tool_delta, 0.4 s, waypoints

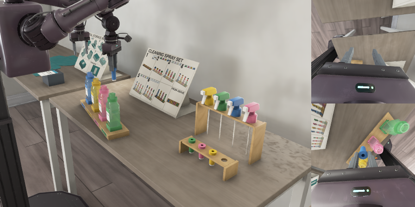R -203 416 1392, 0 100 0, -30 0 -95, 27. L -450 443 1799, 0 100 0, 88 0 47, 58. Base. Camera 679, 0 40 92, 100 0 0

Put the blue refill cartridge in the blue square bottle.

R372433490500500500490 L500500500500500500500 B500500500
